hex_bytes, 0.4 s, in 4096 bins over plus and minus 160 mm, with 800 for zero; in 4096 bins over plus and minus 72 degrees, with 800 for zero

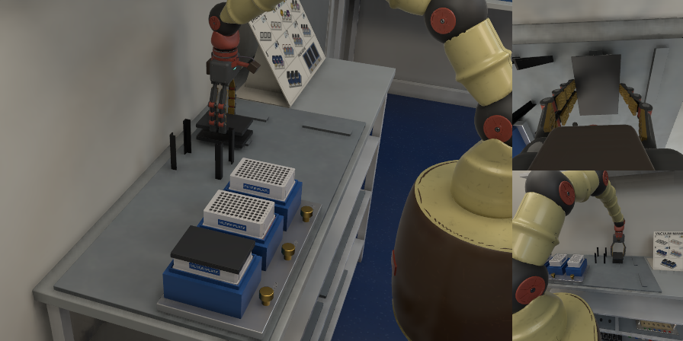R -60 818 1554, 0 100 0, 32 0 95, 89. Base. Camera 1752, 2 53 85, 100 -3 0

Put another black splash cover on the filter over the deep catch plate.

7D97A7748800800800604800800800
